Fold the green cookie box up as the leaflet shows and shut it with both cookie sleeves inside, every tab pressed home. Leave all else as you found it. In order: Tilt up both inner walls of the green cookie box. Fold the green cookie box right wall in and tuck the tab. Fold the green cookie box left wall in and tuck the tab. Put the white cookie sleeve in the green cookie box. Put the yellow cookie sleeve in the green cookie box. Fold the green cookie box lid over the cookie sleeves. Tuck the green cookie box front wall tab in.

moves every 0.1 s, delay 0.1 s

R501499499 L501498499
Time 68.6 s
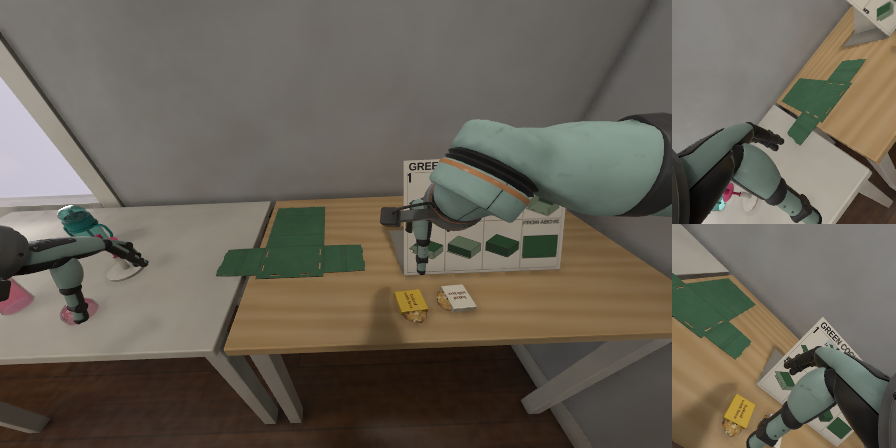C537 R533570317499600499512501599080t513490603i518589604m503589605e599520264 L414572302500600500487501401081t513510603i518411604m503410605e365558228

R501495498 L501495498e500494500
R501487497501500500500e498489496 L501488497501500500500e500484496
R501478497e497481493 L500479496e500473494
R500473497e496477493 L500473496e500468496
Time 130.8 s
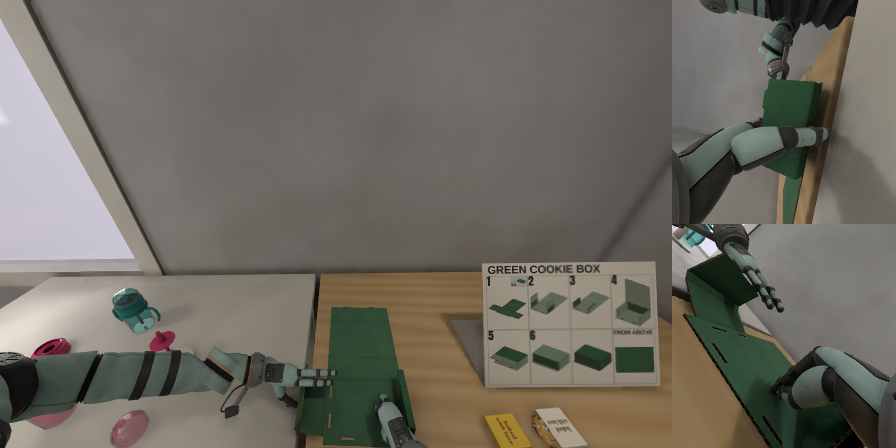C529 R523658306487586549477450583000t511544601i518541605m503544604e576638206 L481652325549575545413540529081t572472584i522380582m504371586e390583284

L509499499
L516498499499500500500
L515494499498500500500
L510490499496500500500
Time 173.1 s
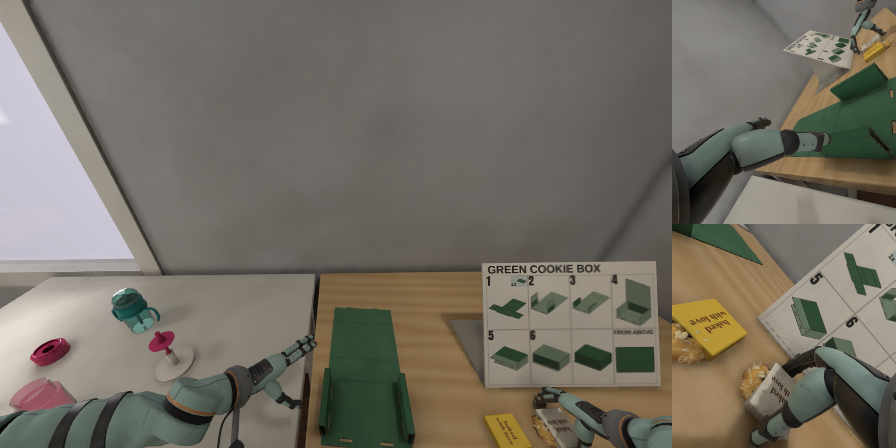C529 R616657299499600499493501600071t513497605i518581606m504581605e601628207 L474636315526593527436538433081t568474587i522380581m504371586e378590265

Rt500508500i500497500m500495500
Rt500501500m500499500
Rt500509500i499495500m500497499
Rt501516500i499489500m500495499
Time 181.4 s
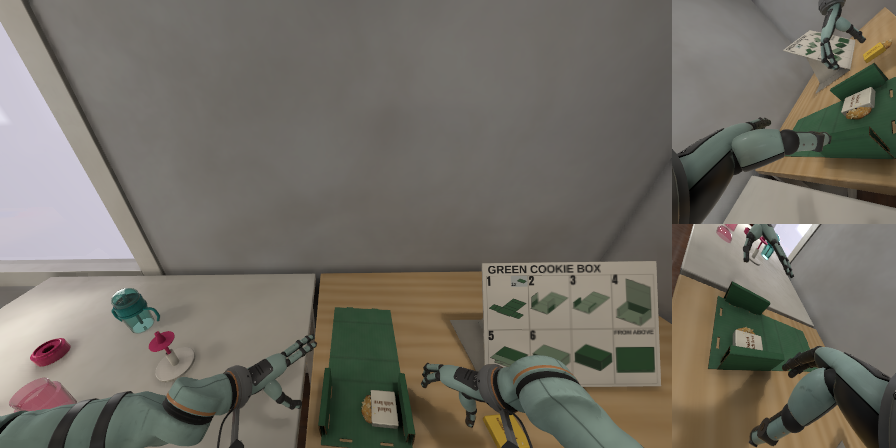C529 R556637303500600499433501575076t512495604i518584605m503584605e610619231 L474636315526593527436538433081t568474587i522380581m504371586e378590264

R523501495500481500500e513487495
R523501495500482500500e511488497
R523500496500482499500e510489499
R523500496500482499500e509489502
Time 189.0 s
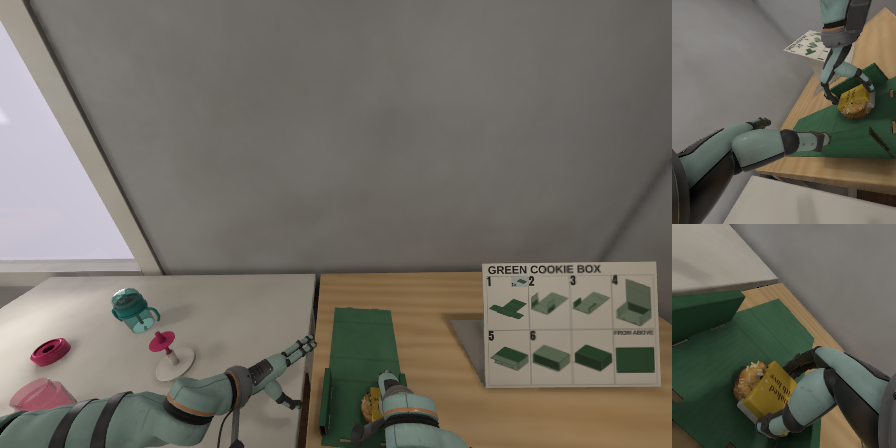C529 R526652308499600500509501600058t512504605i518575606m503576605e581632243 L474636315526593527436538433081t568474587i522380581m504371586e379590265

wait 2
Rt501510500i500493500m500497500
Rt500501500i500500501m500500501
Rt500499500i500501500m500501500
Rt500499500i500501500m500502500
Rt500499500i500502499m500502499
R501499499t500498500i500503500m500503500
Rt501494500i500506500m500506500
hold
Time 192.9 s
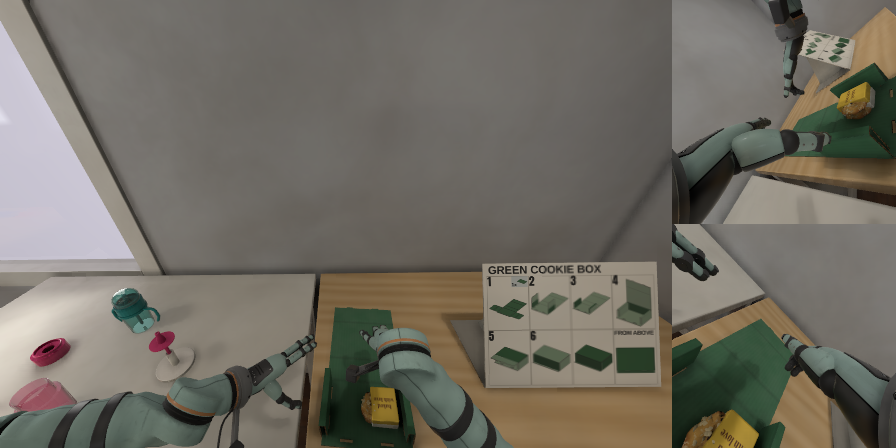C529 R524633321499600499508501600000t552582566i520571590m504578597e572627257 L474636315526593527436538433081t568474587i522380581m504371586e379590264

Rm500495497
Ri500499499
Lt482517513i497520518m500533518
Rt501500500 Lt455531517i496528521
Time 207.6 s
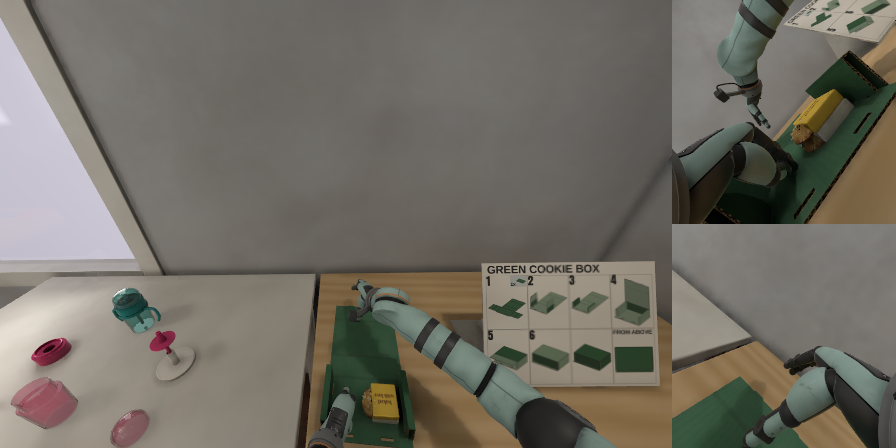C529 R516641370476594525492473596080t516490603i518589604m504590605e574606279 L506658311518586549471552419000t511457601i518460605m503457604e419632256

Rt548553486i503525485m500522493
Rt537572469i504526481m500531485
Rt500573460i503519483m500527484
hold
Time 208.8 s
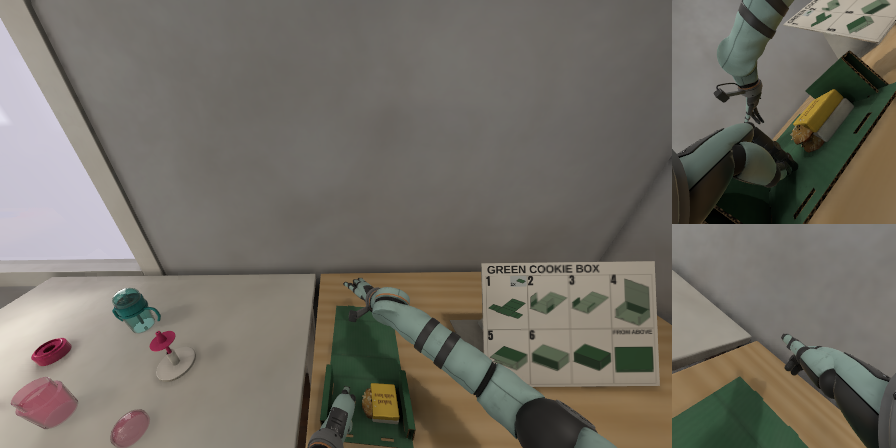C529 R516641370476594525492473596000t553582566i519572591m504579598e574606279 L506658311518586549471552419000t511457601i518460605m503457604e419632256

Rt502498500
R501501500t501499500
R502515507504500500500
R504532516510500500500
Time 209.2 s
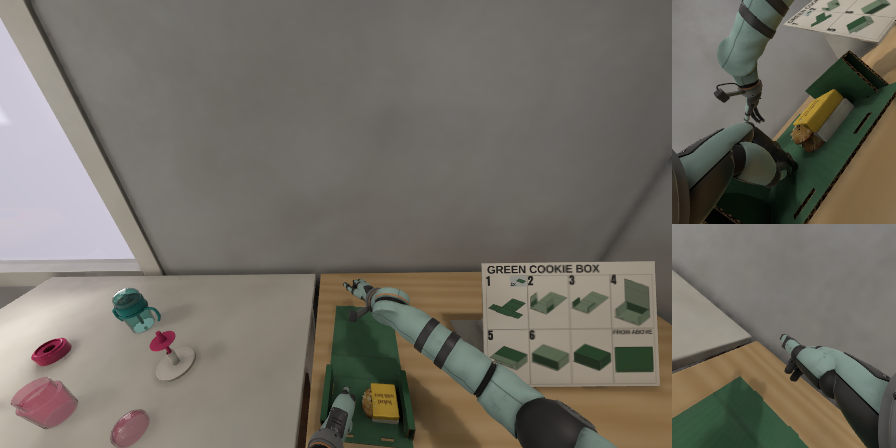C529 R516641370476594525492473596000t554580567i519568589m504571594e574607279 L506658311518586549471552419000t511457601i518460605m503457604e419632256

R504539517511500501500
R503537514509501501500
R501531508506500500500
R500524501
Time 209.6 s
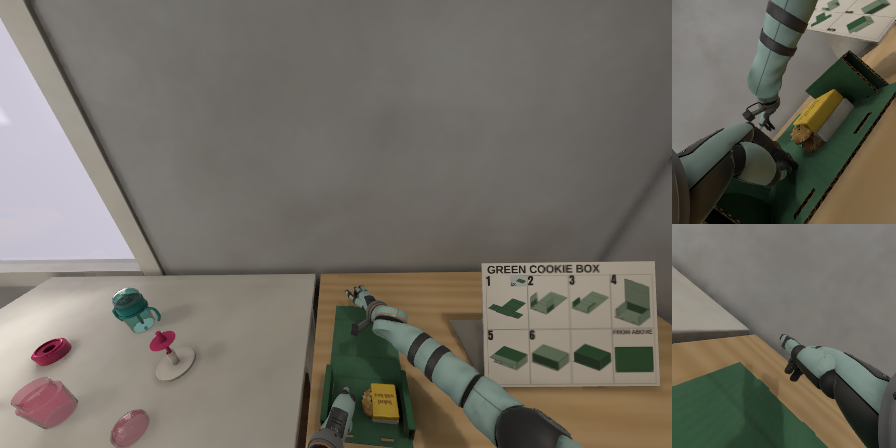C529 R518656377476590537493460591000t554580567i519568589m504571594e566610278 L506658311518586549471552419000t511457601i518460605m503457604e419632256

R500516499
R500510499
R500505499
hold
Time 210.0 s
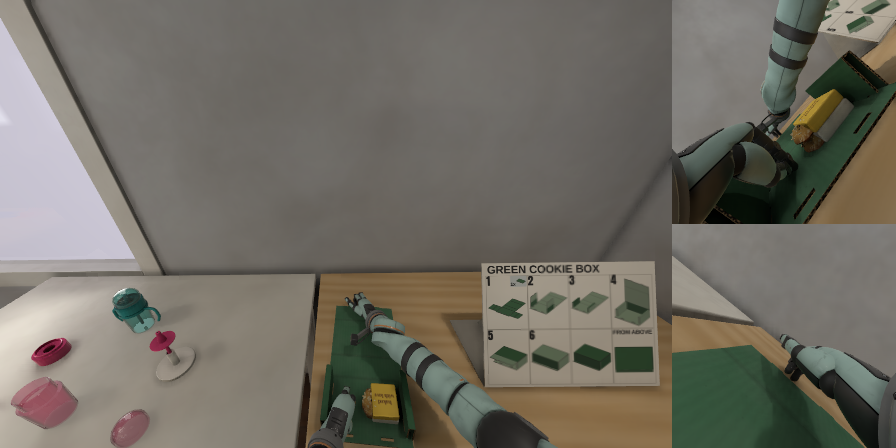C529 R518663377476589539492458590000t554580567i519568589m504571593e560611277 L506658311518586549471552419000t511457601i518460605m503457604e419632256

R500503500
Rm501497501
hold
R500502498
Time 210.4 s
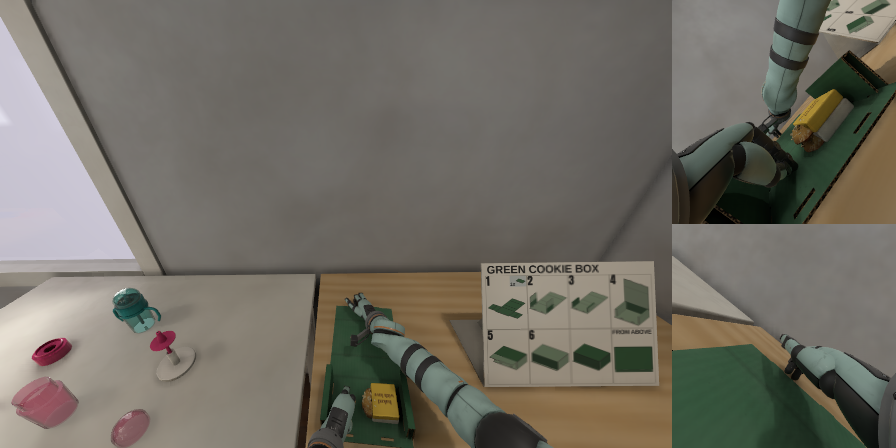C529 R518664377476588540492457590000t554580567i519568589m504572592e560612277 L506658311518586549471552420000t511457601i518460605m503457604e419632256

R499501496m500497502
R499501494m500496501
R499501493m500495501
R500502494
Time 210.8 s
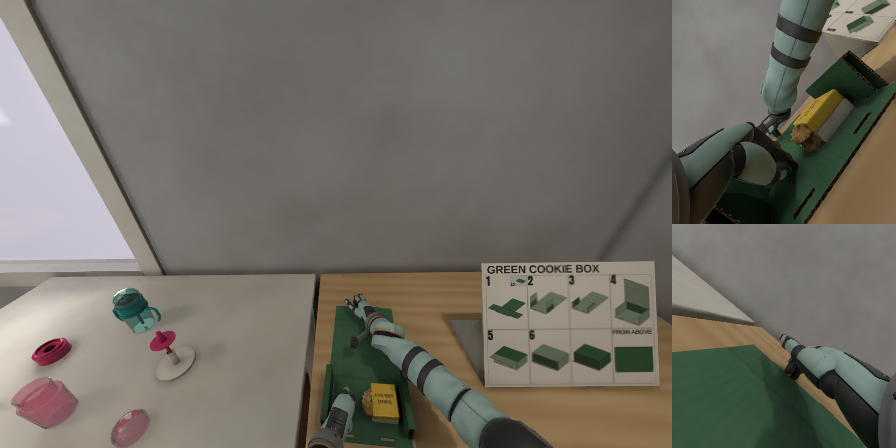C529 R517663375476589540492457590000t554580567i519568589m504573594e562613276 L506658311518586549471552420000t511457601i518460605m503457604e419632256

R501502495m500494500
R501503496
Rm500491498
Rm500489498
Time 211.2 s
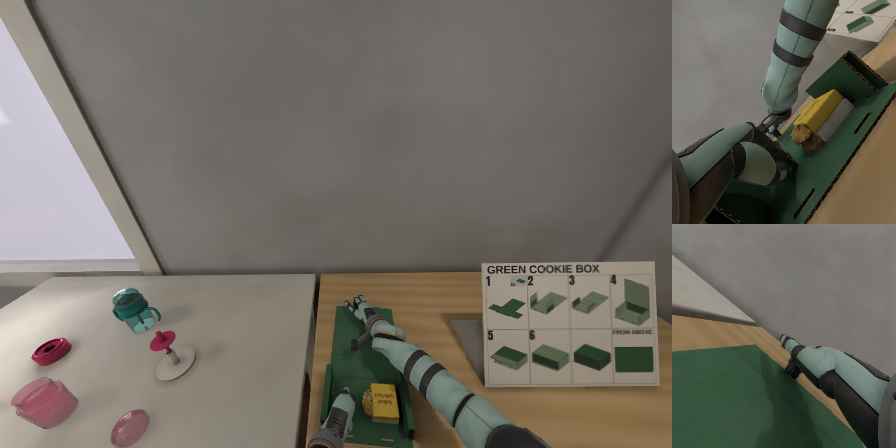C529 R518663374476589540492457590000t554580567i519568589m504576595e563615274 L506658311518586549471552419000t511457601i518460605m503457604e419632256

Rm500488498
R501502498m500487497
R501500498
R500496499m499486496
R500491499m499485496
R500486497m500486495
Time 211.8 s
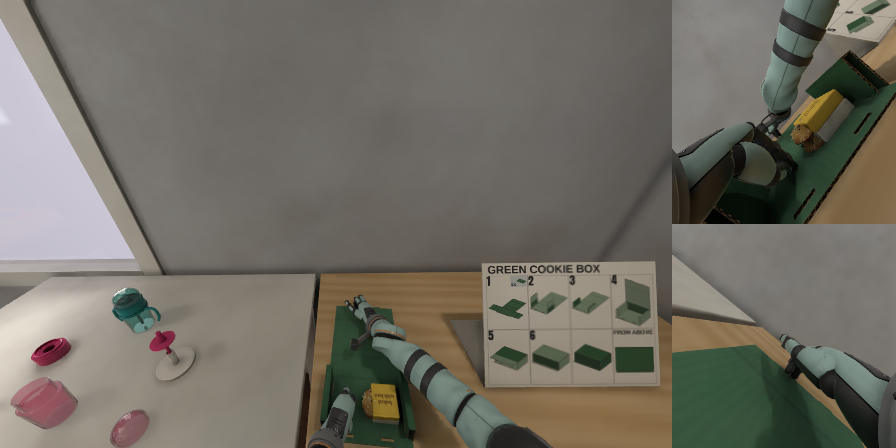C529 R518663374476589539492458590000t554580567i519568589m504574595e564614274 L506658310518586548471552419000t511458601i518460605m503457604e419632256

R500482495m501486494e513499500 L499508502
R501479493e516499499
R500476491 L499507503
R499475490m501485493
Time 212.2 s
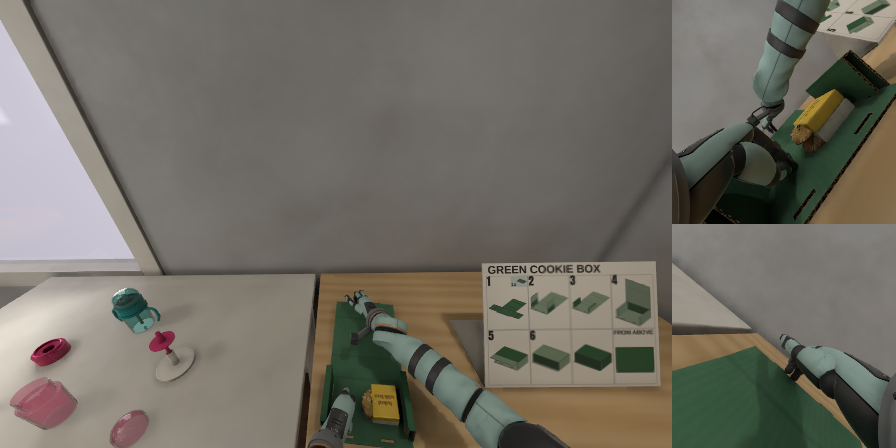C529 R518656373476589539493458591000t554580567i519568589m503573595e569614274 L506658310518586548471552419000t511458601i518460605m503457604e419632255

R499474488
R498474485m501485493
R498475483m501484493
R498476482m501484493
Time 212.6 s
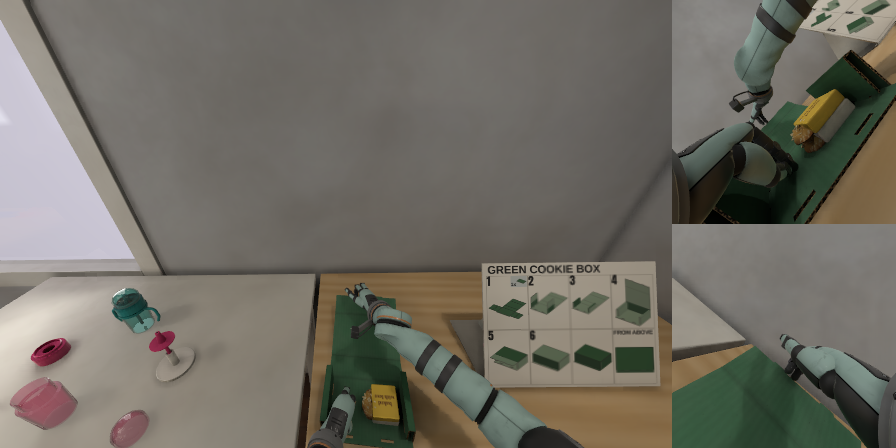C529 R517644369476589539493458590000t554580567i519568589m503573594e574614272 L506658310518586548471552419000t511458602i518460605m503458604e419632255

R499485486
R499496492
Rm501485494
hold
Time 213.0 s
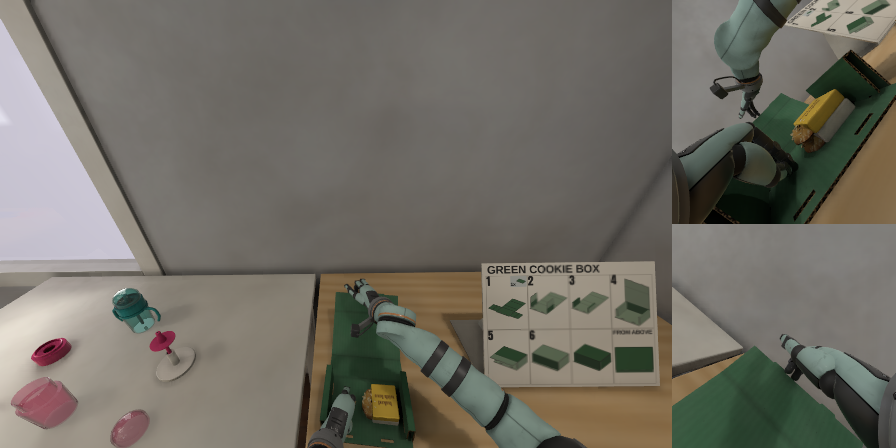C529 R517637365476589540493457590000t554580567i519568589m504572592e577615271 L506658311518586548471552419000t511458602i518460605m503458604e419632256

Rm501485495
R499501495m501485496
R499500493
R499500493m500485496
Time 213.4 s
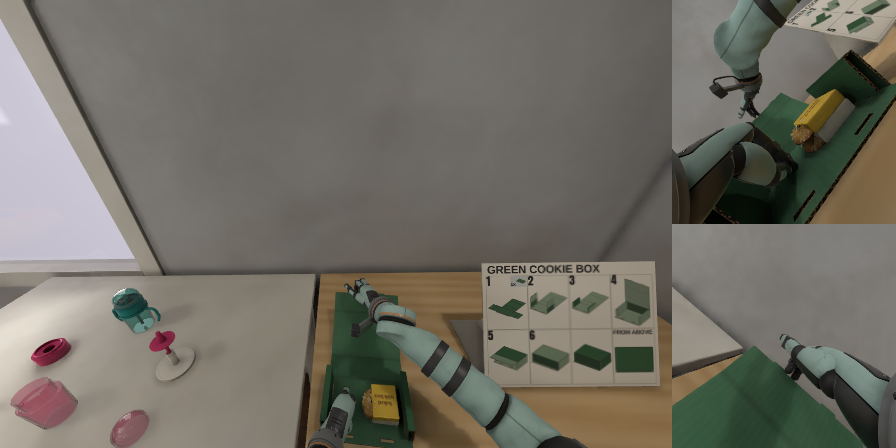C529 R517636365476589540493457590000t554580567i519568589m505571591e577615271 L506658311518586548471552419000t511458602i518460605m503458604e419632256

R499502494499500500500m500484497
R499507498e501500500
R499513501
R499517503m499483496
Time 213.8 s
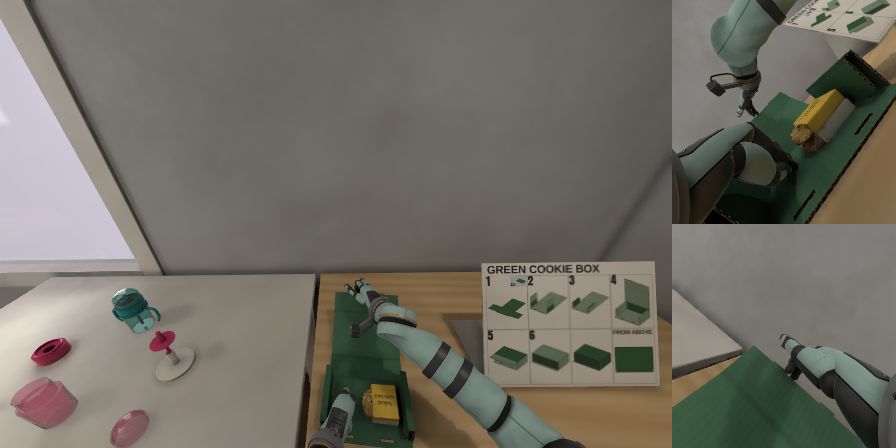C529 R517636364476588540493457590000t554580567i519568589m505572593e578615271 L506658311518586548471552419000t511458602i518460605m503458604e419632256

R498519503m499482495
R498520501m500480494
R498520499
R498515497m502477493
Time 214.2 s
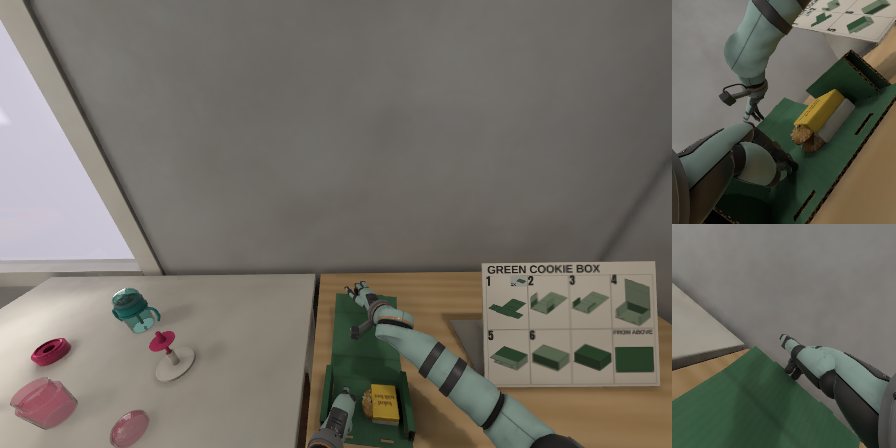C529 R517642367476588540493457590000t554580567i519568589m503576595e576615271 L506658310518586548471552419000t511458602i518460605m503458603e419632256

Rm502476491
Rm501484493
Rm500509503
Rm500514506
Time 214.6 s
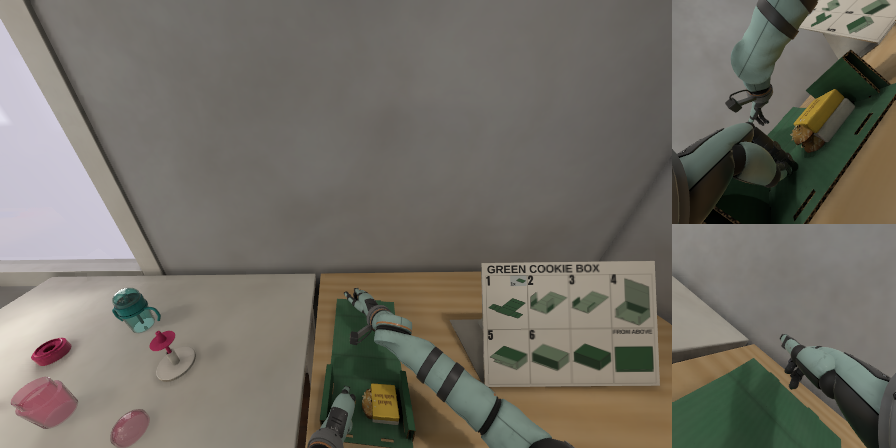C529 R517646366476589539493458590000t554580567i519568589m504555587e575616271 L506658311518586549471552419000t511458601i518460605m503457604e419632256

Rm500513504
R500499501 L499508502
hold
R500500501
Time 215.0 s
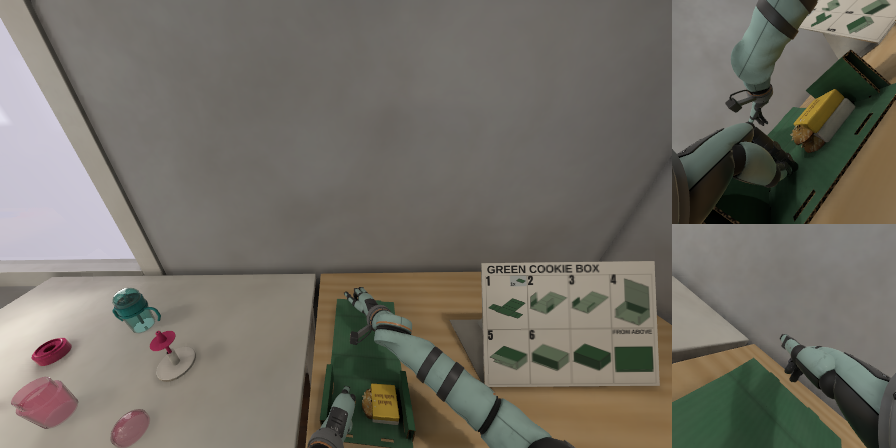C529 R517646367476589539493458591000t554580567i519568589m504569593e575616271 L506658311518586549471552419000t511458602i518460605m503457604e419632256

hold
hold
R501490507499501500500
R503480514498501500500
R503476513494500500500
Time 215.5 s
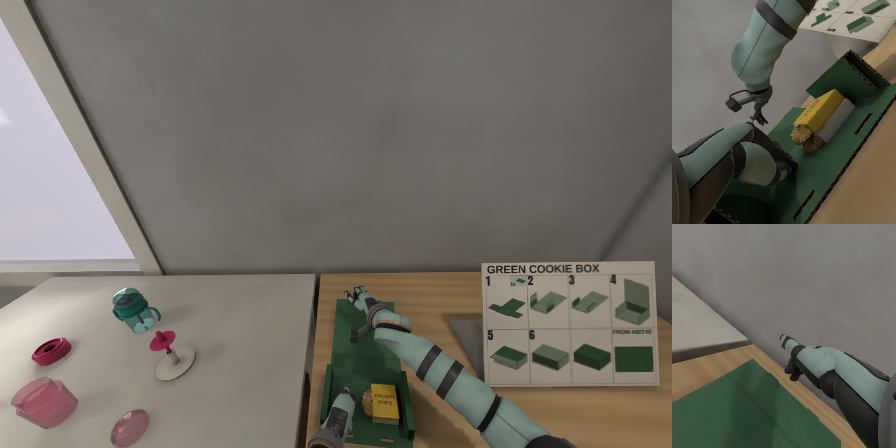C529 R517644368476589539493458591000t554580567i519568589m504570593e574615272 L506658311518586549471552420000t511458601i518460605m503457604e419632256

R501476509492500500500
R500484505495500500500e502485511
hold
R500498500
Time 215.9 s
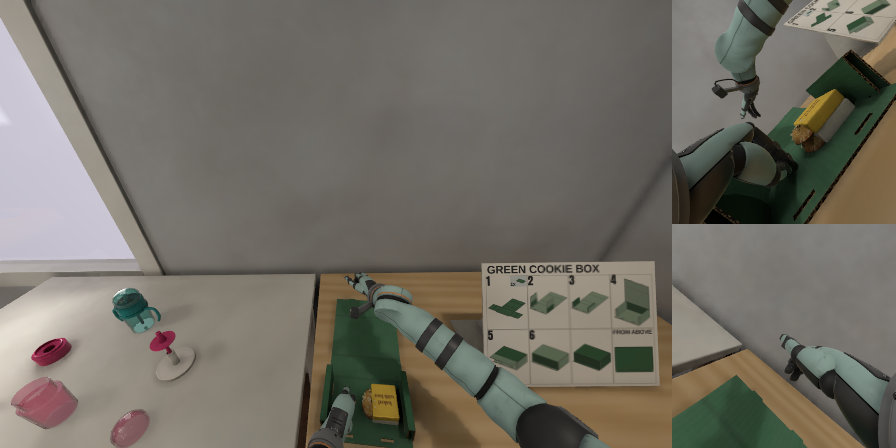C529 R517636372476592532494466594000t554580567i519568589m504570593e575607278 L506658311518586549471552419000t511458602i518460605m503457604e419632256

hold
hold
Rt506493505i500502505m500501502
Rt510469520i499509513m500505506
Rt496443533i499516515m499511509
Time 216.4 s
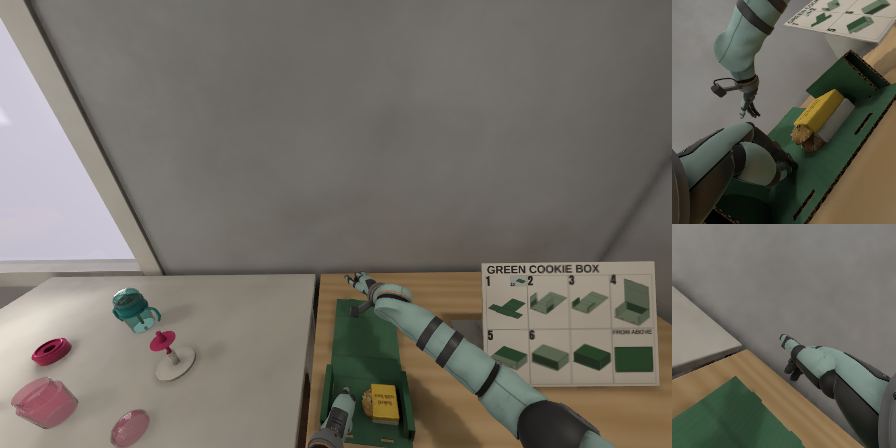C529 R517635372476592532493466594000t556579568i519568590m504571593e575607279 L506658311518586549471552419000t511458602i518460605m503457604e419632256

Rt464426531i499517509m499516509
Rt452438518m499511506
Rt465462504m500507503
Rt484481497m500503501
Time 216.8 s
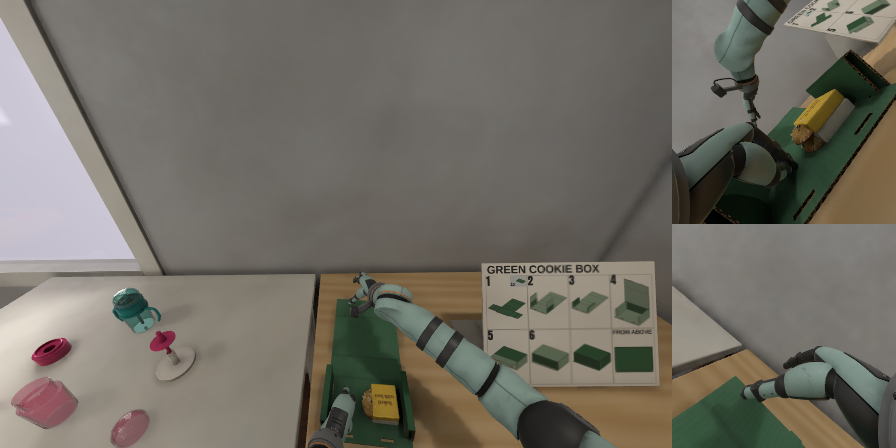C529 R517635372476592532493466594067t533508606i518588604m503587604e575607279 L506658311518586549471552419000t511458602i518460605m503457604e419632256

Rt491492498
hold
hold
hold
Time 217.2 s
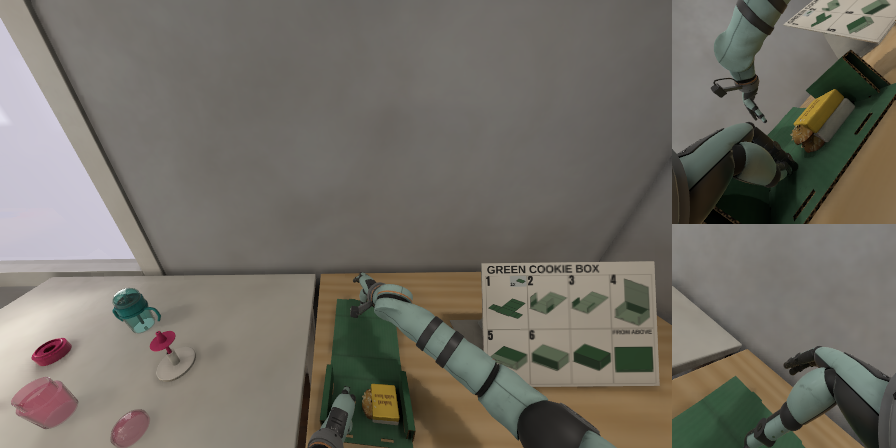C529 R517635372476592532493466594080t514490603i518589604m503589605e575607279 L506658311518586549471552419000t511458601i518460605m503457604e419632256

hold
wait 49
R510509503494504498500t500509501i500492501m500496500
R520519506488508495500t500515501i500487501m500490500
R520525505487509495500t500511501i500488501m500488500 L499507503
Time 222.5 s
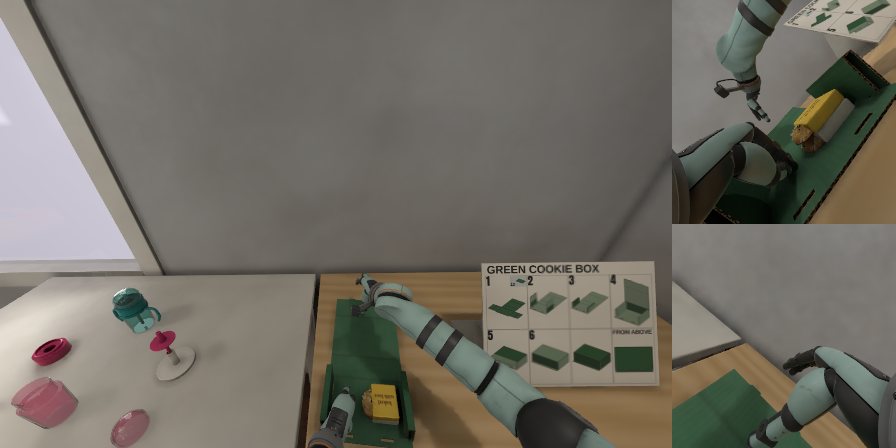C529 R520638373479594527497472596079t513494604i518584605m504587605e575607279 L506658311518586549471552420000t511458601i518460605m503457604e419632256

R515526503488507496500i500495500m500489500
R509525501491504498500t500503500i500497500m500495500
R502521499495502499500t500505500m500499500
R500513493501501499500t500517499i499491500m500497500
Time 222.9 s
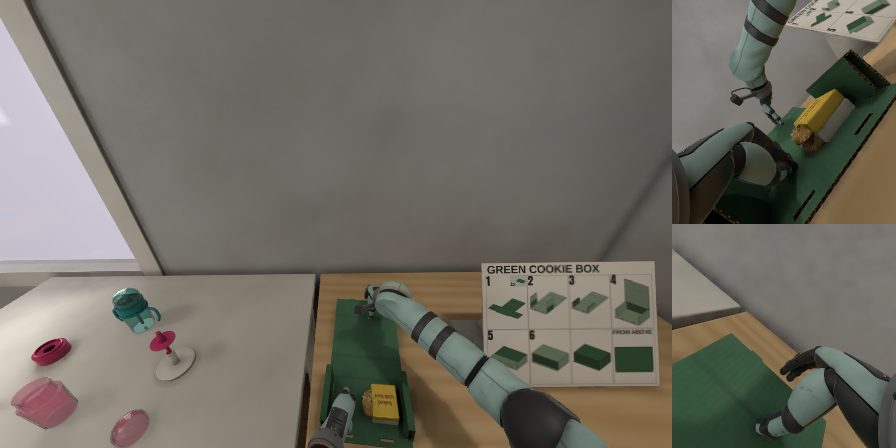C529 R526650373485598513504487599059t513503605i518575605m504576605e570605281 L506658311518586548471552419000t511458602i518460605m503458604e419632256

R500506488506500499500t500501500i499500500m500499500
R500505484510500500500t500496500i500499500
R499505480513500500500m500496500
R498501477515500499500t500495500i500494501m500493500
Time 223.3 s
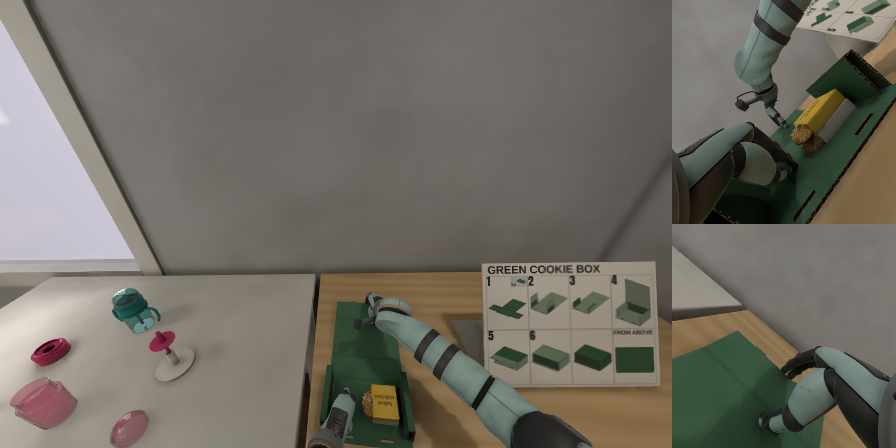C529 R526653367486596526504474596057t513506605i518575605m503577605e574613273 L506658311518586548471552419000t511458602i518460605m503458604e419632256

R498498477514500499500i500499500m500497500e513521475
R498498477506500500500
R497500477499499501500
R497501480493499501500
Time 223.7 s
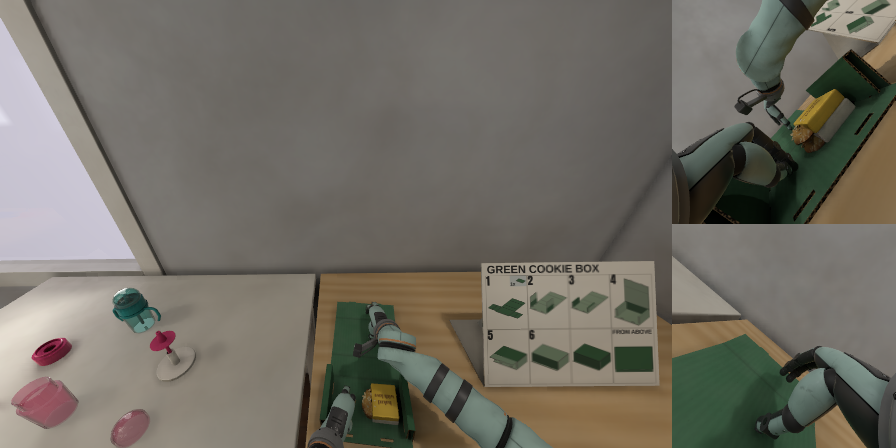C529 R525652359487592537504464593057t513505605i518574605m504574605e578619266 L506658311518586548471552419000t511458602i518460605m503457604e419632256

R497501484490500500500
R498500491
R499499498498500500500
Rt500501500
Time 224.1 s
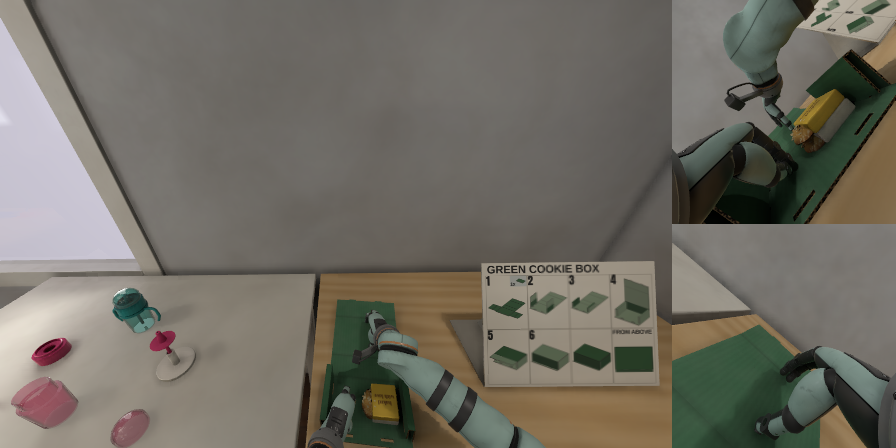C529 R524653352487595528504472596058t513504605i518574605m504574605e579621264 L506658311518586548471552419000t511458602i518460605m503457604e419632256

hold
R500499501
R501494508498500500500
R502489516495500500500
R502489523492500500500
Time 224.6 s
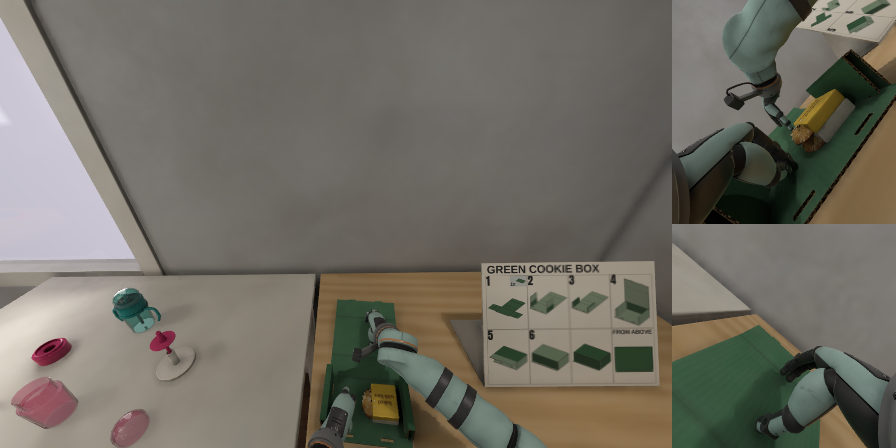C529 R524652354487595527504474596057t513504605i518574605m504574605e579620265 L506658311518586549471552419000t511458602i518460605m503457604e419632256

R502490526491500500500
R501492517494500501500
R500496506
hold
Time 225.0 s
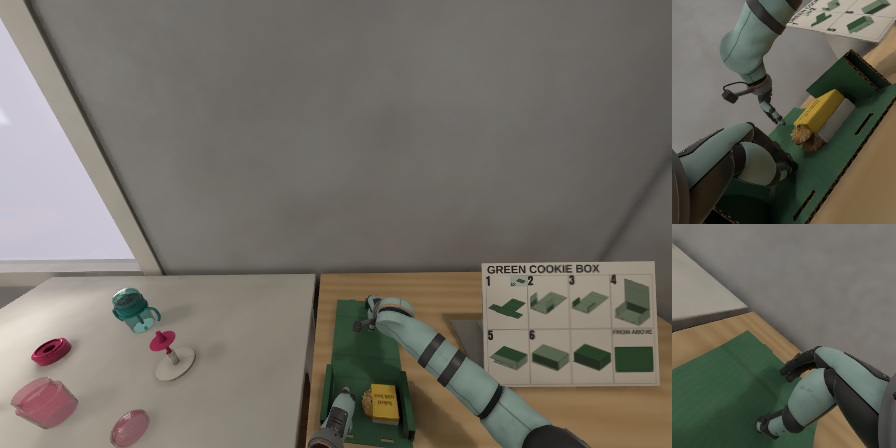C529 R525648362486598516504485599057t513505605i518574605m504574605e575613274 L506658311518586548471552419000t511458602i518460605m503458604e419632256

hold
hold
hold
R500499499
hold
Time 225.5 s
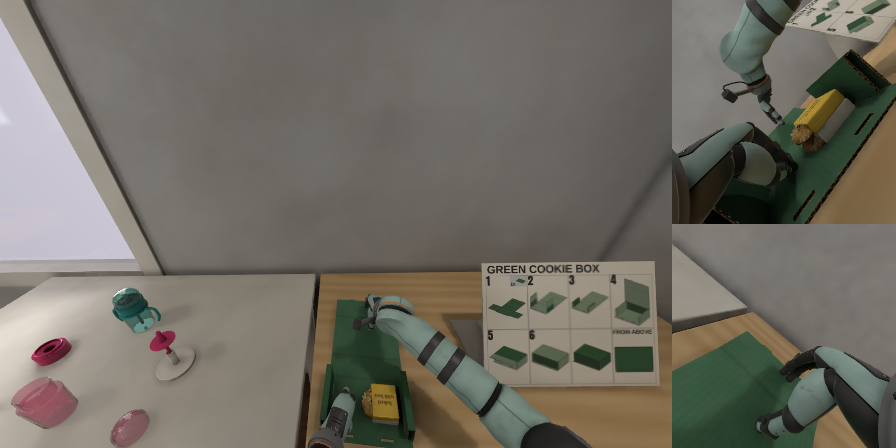C529 R525648363486598516504485599057t513505605i518574605m504574605e575613274 L506658311518586548471552419000t511458602i518460605m503458604e419632256

hold
hold
R504499511496501500500
R507497523493502500500
R508497527492503500500
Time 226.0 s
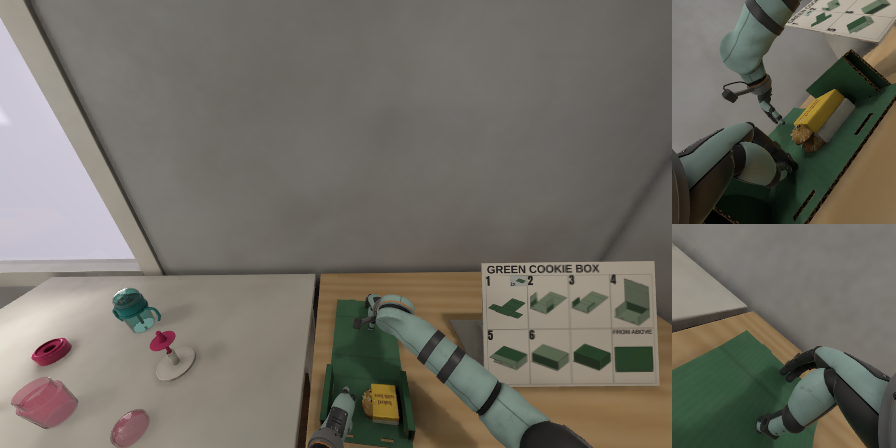C529 R526648366486598512505489599057t513505605i518574605m504574605e572609278 L506658311518586549471552419000t511458602i518460605m503457604e419632256

R507500525491503500500
R505506519492501500500
R503513512493500500500
R502515506495500500500
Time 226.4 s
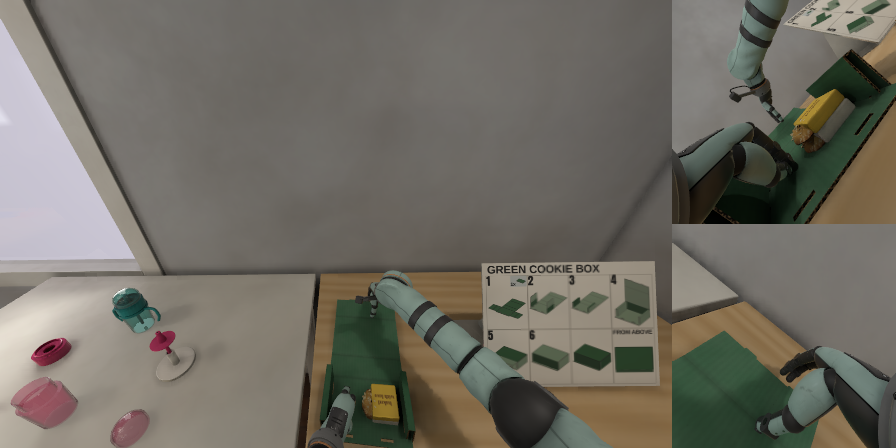C529 R528649374486599501508500600057t513505605i518574605m504574605e565601284 L506658311518586548471552419000t511458602i518460605m503458604e419632256

R501512501497500500500
R500508497
R500504494
R500501493501500500500
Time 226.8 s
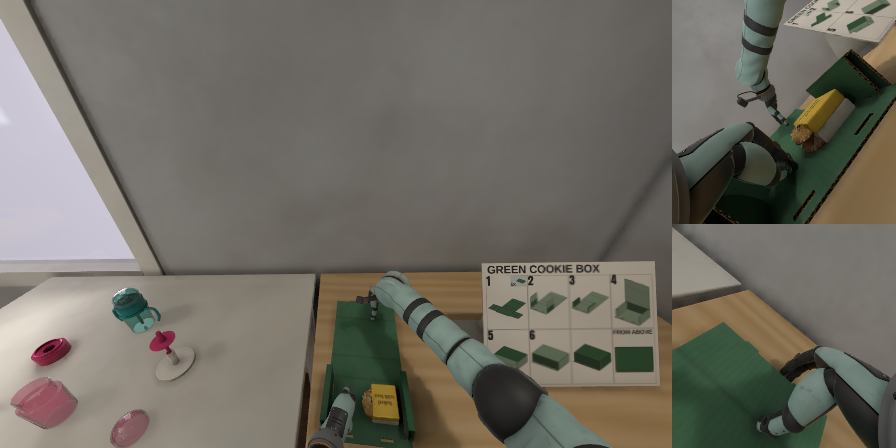C529 R529654375485599496508506600057t513505605i518574605m504574605e561598286 L506658311518586548471552419000t511458602i518460605m503457604e419632256

R500500492503500500500t500499500
R500499493507501500500e518514490
R499497493512500499500e520515488
R499497493514500499500e518518485
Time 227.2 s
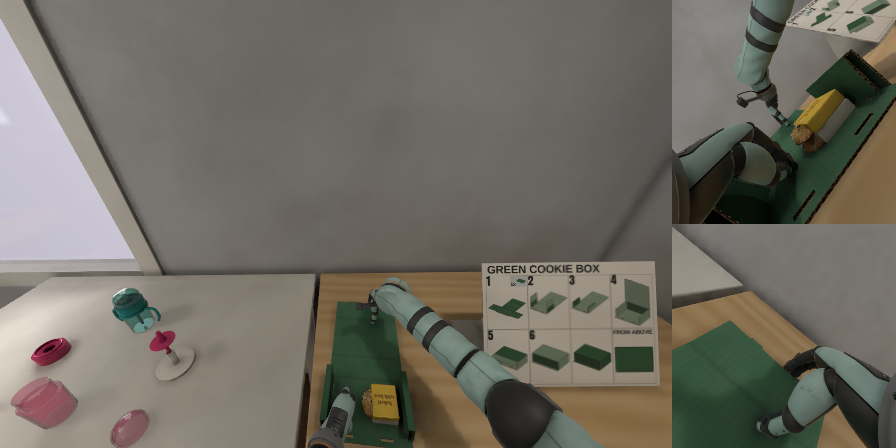C529 R529654371486599504508497600058t513505605i518576605m504574605e568605281 L506658311518586548471552419000t511458602i518460605m503458604e419632256

R499497494514500499500i500497500
R499499496510500500500
Ri500495501
Ri500494501
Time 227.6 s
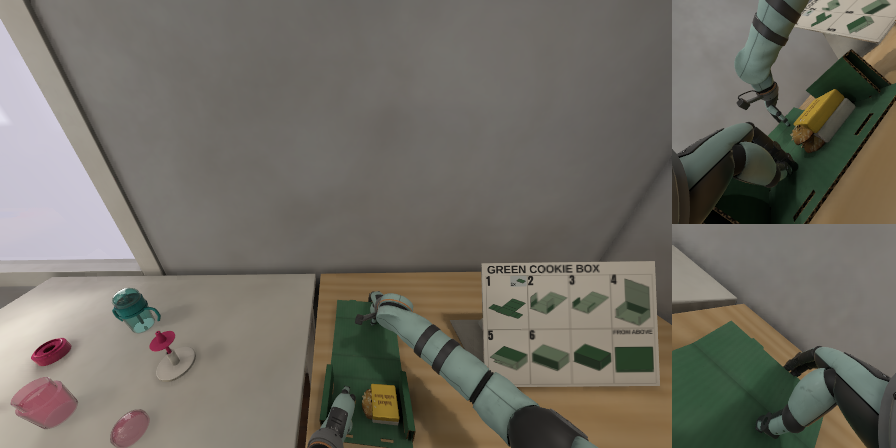C529 R528653370487597519508482598058t512505605i518577605m504575605e572609277 L506658311518586548471552419000t511458602i518460605m503457604e419632256

hold
R500501498502500499500i500493500m500498499
R500500496508500499500t501498500
R499499492514500499500i500492500
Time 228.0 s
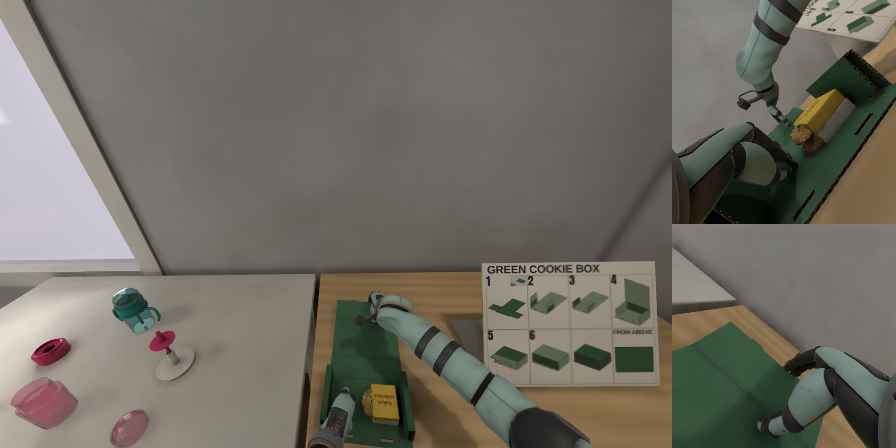C529 R528653370488597520508480598058t512505605i518577605m504575605e572610277 L506658311518586548471552419000t511458602i518460605m503458604e419632256

R499498488516500499500t501497500i500492500m500498500
R499499486515500499500i500491500m499497500
R498500483513500499500t500496499i500489500
R497501481510500499500
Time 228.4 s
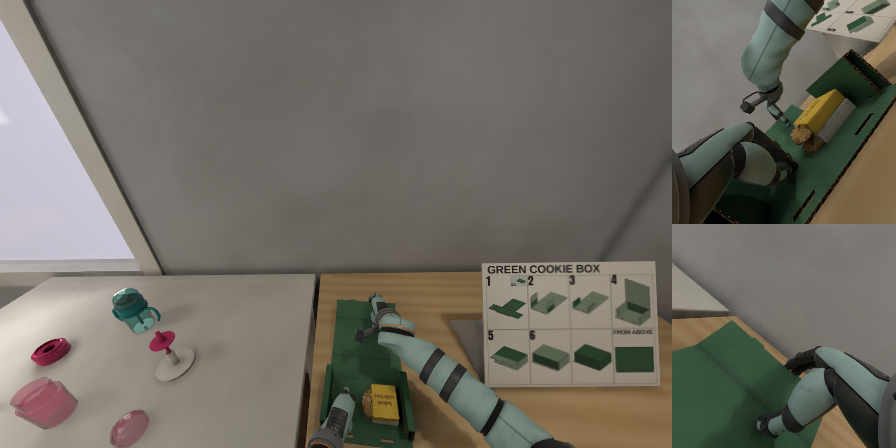C529 R528651367489591540508461592060t513504605i518579605m504576605e575617269 L506658311518586548471552419000t511458602i518460605m503458604e419632256

R498501481506499500500t499500500i500488501m500497500
R498501483t500501501i500488501e507508487
R498502484498500500500e505504492
R498502485494500500500t500502500
